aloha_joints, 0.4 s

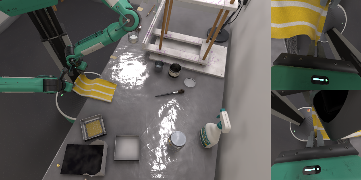R joints 44 25 -94 92 -100 59 -74, 333 1 47, -42 36 -83, 70 71 -5, 8. L joints 55 25 -121 111 48 -65 58, 259 82 41, -14 1 -99, -70 -71 9, 8. Torso joints 930. Camera 1034 119 948, -47 21 -86, 43 90 -1
[0.968, 0.431, -2.113, 1.936, 0.841, -1.134, 1.015, 0.07, 0.760, 0.443, -1.644, 1.600, -1.738, 1.024, -1.291, 0.07, 0.930]

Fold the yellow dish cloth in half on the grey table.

[0.995, 0.463, -2.123, 1.917, 0.857, -1.115, 0.972, 0.24, 0.784, 0.407, -1.630, 1.577, -1.717, 1.049, -1.284, 0.08, 0.929]
